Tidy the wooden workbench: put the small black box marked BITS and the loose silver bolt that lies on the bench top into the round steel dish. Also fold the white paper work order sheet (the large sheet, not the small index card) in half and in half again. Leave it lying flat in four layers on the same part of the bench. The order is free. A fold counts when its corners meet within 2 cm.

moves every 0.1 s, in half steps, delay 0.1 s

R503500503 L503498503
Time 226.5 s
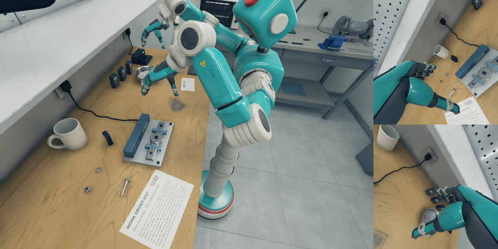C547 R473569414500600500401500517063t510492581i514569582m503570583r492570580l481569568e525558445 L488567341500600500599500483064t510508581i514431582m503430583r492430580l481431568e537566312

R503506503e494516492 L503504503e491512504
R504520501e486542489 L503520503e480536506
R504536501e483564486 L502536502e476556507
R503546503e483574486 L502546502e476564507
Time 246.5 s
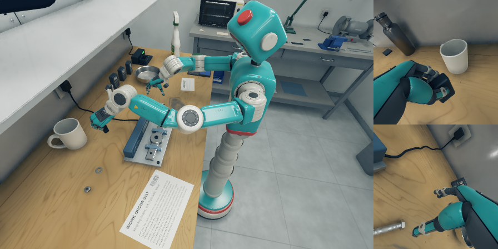C547 R471622412500600500401500516063t510493582i515567583m504569583r494525546l487525541e522603449 L431612354468588535574500567013t510482582i514459583m502460583r492461580l482464572e509595343

R508504500500492500500t500505501i500501500m500498500r500501498
R515512497500476500500t500512503i500497501m500494501r500501498
R519518496500466500500t500504500i500498500m500495500e509506523
R519520496500462500500t500502500i500498500m500495500e511508523
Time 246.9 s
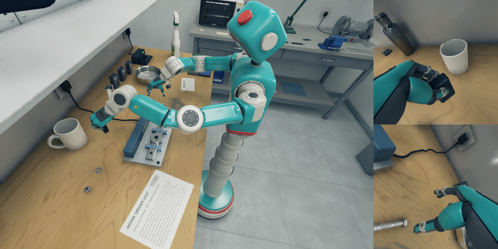C547 R473624411500600500400500505056t510500583i515566583m504566583r494526544l486526539e523604451 L431612353468588535574500567013t510482582i514459583m502460583r492461580l482464572e509595343

R519518496500462500500t500499499i500500499m500496500
R519518496500462500500t500502499i500501499m500496500
R519520496500462500500i500496499m500495500
R519520496498462500500t500503500i501500499m500495500
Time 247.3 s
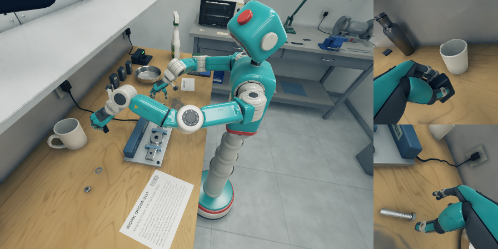C547 R477629410500600501403500474049t510502582i515561584m504560583r494526543l486526539e526607456 L431612354468588535574500567013t510482582i514459583m502460583r492461580l482464572e509595343

R519520496498462500500t500505500i501508498m500495500 Lt500482494i500512495
R519518496500462502500t500505500i500505499m500498500
R519522496500466500500t500511499i500499500m500496499r500501499l500500499
R517528498500472500500t500504500i500489500m500497500r500501500l500500501
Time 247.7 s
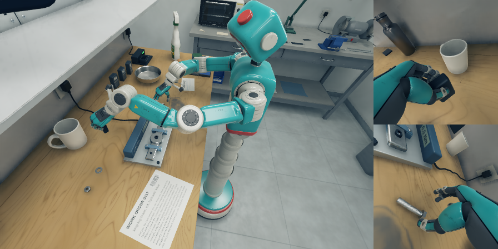C547 R480633409500600500414500449042t510508582i516564583m504556583r494526543l486526539e528609459 L431612354468588535574500567013t510483583i515460583m502460583r492460580l482464572e509595343

R511532498500482500500i500490499r500500501l500500501
R506532499t500499500i500497500r500500501
R504524501t500507499i500502500m500496499l500500499 Lt502481493
R504512501t500499500i500497500m501500500l501500500
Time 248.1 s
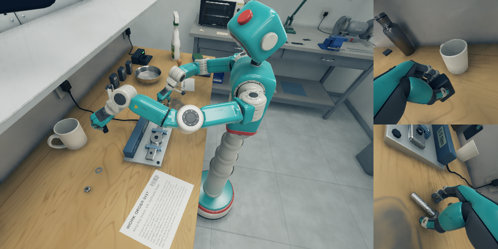C547 R481640408500600500418500442034t510511582i516557583m504552583r494527544l486526540e530612460 L431612354468588535574500567014t510483583i515460582m502460583r492460580l482464572e509595343

hold
Rt500499501i500498500m500500501
R503500503t500504500i500495500m500495500
Ri500495500
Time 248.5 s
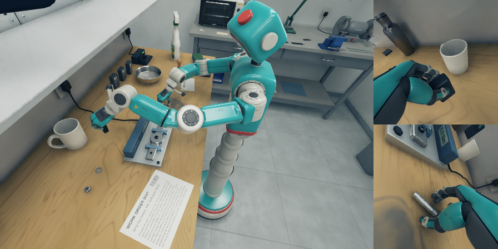C547 R481640408500600500418500442032t510511582i516555583m504551583r494527544l486526540e530613460 L431612353468588535574500567013t510483582i515460582m502460583r492461580l482464572e509595343

Rt500505500m500495500
Rt500505500i500495500m500495500
Ri500495500m500495500
Rt500505500i500494500m500495500
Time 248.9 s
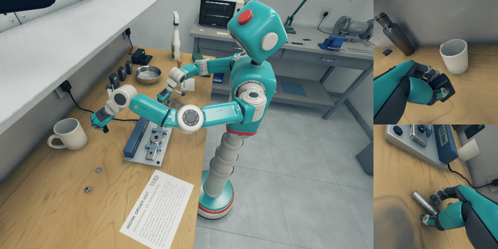C547 R481640409500600500418500442022t510515582i516549583m504545583r494527544l486526540e530612460 L431612354468588535574500567013t510483582i515460582m502460583r492461580l482464572e508595343

Rt500506500i500494500m500495500
Ri500494500m500495500
Rt500506500i500494500m500495500
Rt500507500i500494500m500495500
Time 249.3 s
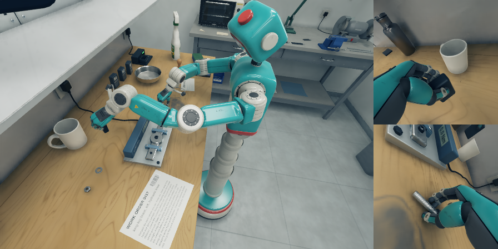C547 R481640409500600500418500442013t510518583i516542583m504539583r494527544l486526540e530612460 L431612354468588535574500567013t510483582i515460582m502460583r492461580l482464572e508595343

Rt500508499i500494500m500495500
Rt500509499i500493500m500494500
Rt500504499i500493500m500499500
Rt500509497i499497498m499497498
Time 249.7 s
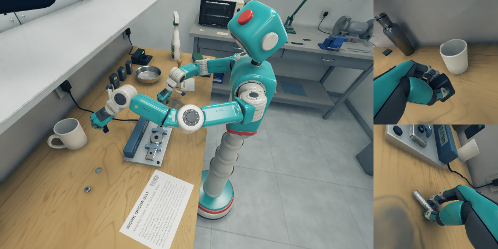C547 R481640409500600500418500442006t510520583i517537584m505536584r494527544l486526540e530612460 L431612354468588535574500567013t510483582i515460582m502460583r492461580l482464572e508595344

Rt501516494i498495497m499494496r500500498l500500499
Rt502523491i497493496m499491495l500500498
R504496501t502522491
R502488500t501513494i498492496r500500498
